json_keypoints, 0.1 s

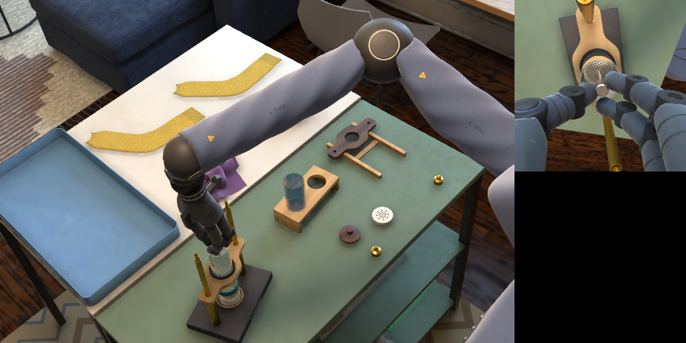R 721 267 274, -4 -6 -100, -95 -32 5, 2, tips 0 -14 177, 15 14 179, -15 6 176. Camera -234 614 1576, 60 -31 -73, -56 -82 -11
{"arm": {"points": [725.4, 274.2, 393.3, 731.4, 270.6, 273.0, 710.9, 263.7, 274.2], "thumb": [0.0, -14.1, 176.7], "index": [15.2, 13.8, 178.9], "middle": [-15.2, 6.2, 176.3]}}

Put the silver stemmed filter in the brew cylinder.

{"arm": {"points": [725.1, 273.9, 388.7, 730.4, 270.1, 268.4, 711.4, 263.6, 269.5], "thumb": [0.0, -9.2, 175.0], "index": [15.2, 5.5, 175.7], "middle": [-15.2, 6.1, 176.3]}}
